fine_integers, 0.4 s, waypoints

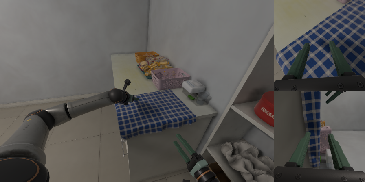R 491 55 749, 60 80 1, 6 -6 100, 44. L 600 381 801, 79 14 -60, 18 -98 1, 49. Head 32 33. Camera 116 47 1236, 71 45 -54, 53 -85 0
49083,5549,74904,7018,18476,19128,4398,59955,38140,80142,-27396,-2565,-13663,4894,5598,5749

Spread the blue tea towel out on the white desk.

41486,12720,74391,5531,19550,20352,4398,54657,42250,78954,-27085,-3331,-13548,4594,5579,5744
